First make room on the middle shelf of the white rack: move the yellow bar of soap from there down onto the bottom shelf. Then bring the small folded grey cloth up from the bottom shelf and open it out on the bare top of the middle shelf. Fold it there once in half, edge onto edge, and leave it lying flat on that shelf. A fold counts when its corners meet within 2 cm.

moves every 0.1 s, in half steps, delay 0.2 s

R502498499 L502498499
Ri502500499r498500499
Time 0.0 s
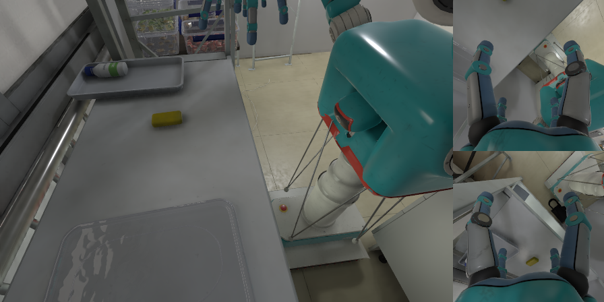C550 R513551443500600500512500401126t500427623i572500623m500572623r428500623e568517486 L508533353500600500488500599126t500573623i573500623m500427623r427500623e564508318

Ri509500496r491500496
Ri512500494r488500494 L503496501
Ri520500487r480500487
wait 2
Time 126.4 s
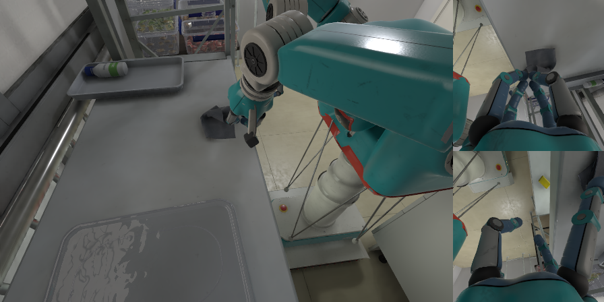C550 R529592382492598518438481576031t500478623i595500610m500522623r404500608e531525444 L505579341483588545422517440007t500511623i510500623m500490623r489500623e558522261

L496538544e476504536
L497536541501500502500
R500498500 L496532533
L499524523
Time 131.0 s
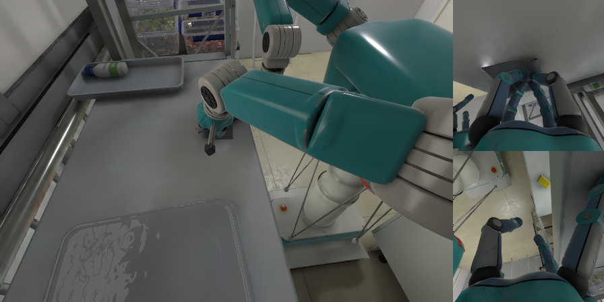C550 R526602380491598519441480578031t500478623i602500602m500522623r404500608e529528440 L486594351478586547420512441007t500511623i510500623m500490623r489500623e545533274

R503502501i500500498 L463498491497498505500
Ri499500498 L461496490497498505500
Ri499500499 L462496488497498505500
Ri499500499 L464498487497498505500
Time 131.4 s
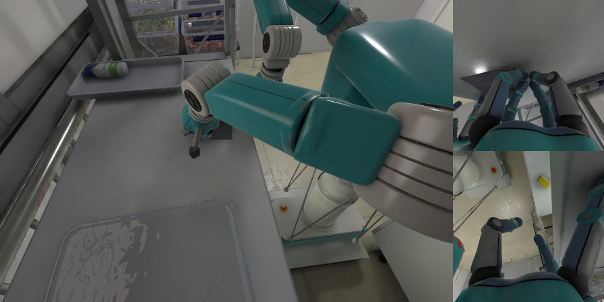C550 R527602380491598519441480578031t500478623i602500602m500522623r404500608e529528440 L478594348475586545421509439007t500511623i510500623m500490623r489500623e543536276

Ri498500499 L463496485497498505500
R500502500i498500500 L463496485496498506500
Ri498500500 L465496484496498506500
R503502501i498500500 L465496484497498505500
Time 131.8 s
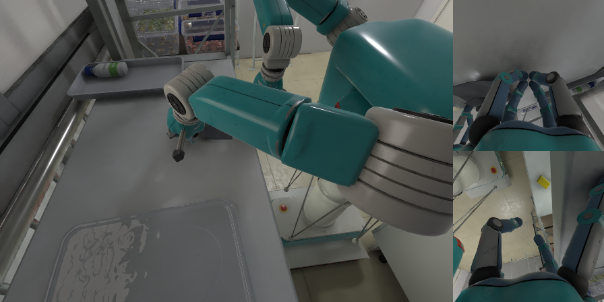C550 R526602380491598519442480579031t500478623i602500602m500522623r404500608e529528440 L468594345471586542422504438007t500511623i510500623m500490623r489500623e541539279

R503502501i497500500 L467496484497498505500
Ri497500501 L470496485497498505500
Ri497500501 L480494492497500505500
Ri497500501
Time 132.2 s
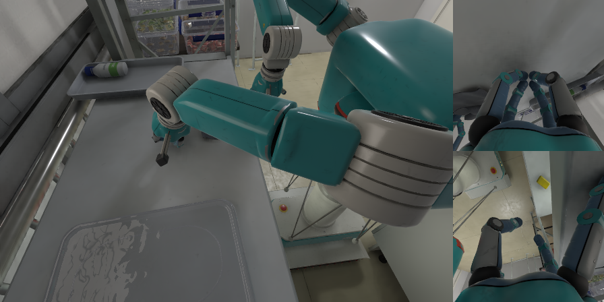C550 R526602380491598518442480579031t500478623i602500602m500522623r404500608e529528440 L461594341468586540422500437007t500511623i510500623m500490623r489500623e539542282

Ri496500501
Ri496500502 L502498499
Ri496500502 L503496501
Ri496500502 L518486502501500497500
Ri496500502 L538472506503502495500
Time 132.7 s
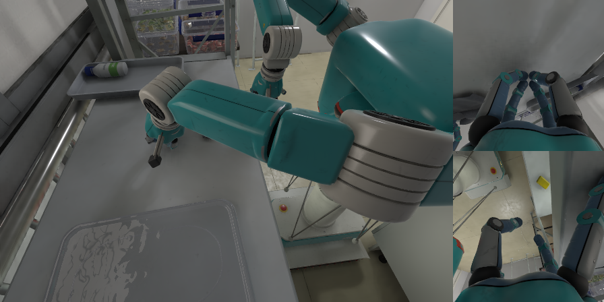C550 R526602380490598518442480579031t500478623i602500602m500522623r404500608e529528440 L460594341466586540422498437007t500511623i510500623m500490623r489500623e539542282

Ri496500502 L561468513504502494500
R503504501i496500502 L577472520506502492500
Ri496500502 L588482523505504490500
R503502501i496500502 L593492525504504488500
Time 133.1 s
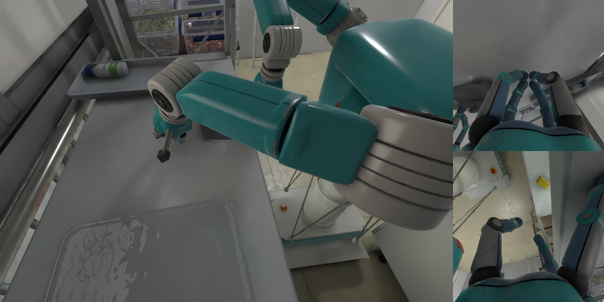C550 R526602380490598518442480579031t500478623i602500603m500522623r404500608e529528440 L469589343470586542422503438007t500511623i510500623m500490623r489500623e543535276

Ri495500502 L591498526506504487500
Ri495500502 L589498525506504487500
Ri495500502 L575506523503504490500
Ri495500502 L558516521502502493500
